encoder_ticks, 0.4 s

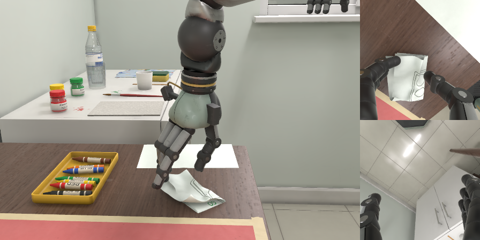R joints 132 -8 -121 69 -72 52 73, 558 51 1076, 0 0 -100, 0 100 0, 126, tips 0 -75 145, 23 74 147, 0 74 147, -23 74 147. L joints 97 77 -110 68 -72 8 165, 476 656 806, 11 -2 -99, -11 -99 0, 58, tips 0 15 145, 23 -39 147, 0 -61 147, -23 -90 139. Torso joints 656. Camera 13 1084 1088, 73 -62 -29, -65 -76 -1
3555,1961,666,2834,1233,2641,2880,126,0,-75,145,23,74,147,0,74,147,-23,74,147,3146,2930,801,2824,1231,2138,3931,58,0,15,145,23,-39,147,0,-61,147,-23,-90,139,656

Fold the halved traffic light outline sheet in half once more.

3555,1961,666,2834,1233,2641,2880,126,0,-75,145,23,74,147,0,74,147,-23,74,147,3136,2915,797,2816,1231,2135,3937,58,0,15,145,23,-39,147,0,-61,147,-23,-90,139,656
